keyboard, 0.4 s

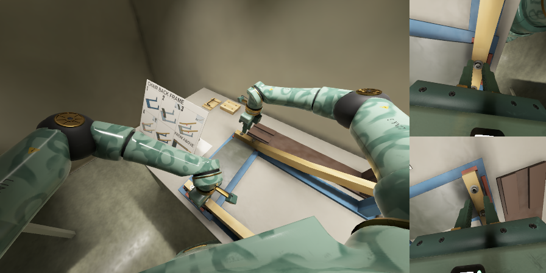R 215 504 492, 2 100 4, 73 -4 68, 24. L 4 537 164, 0 100 0, -69 0 -72, 19. Base. Head -14 49. Camera 606, 0 75 66, 100 0 0

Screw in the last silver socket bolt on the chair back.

R> d15 r3 s14 k1 q40 l2 z4 L> d1 r1 q35
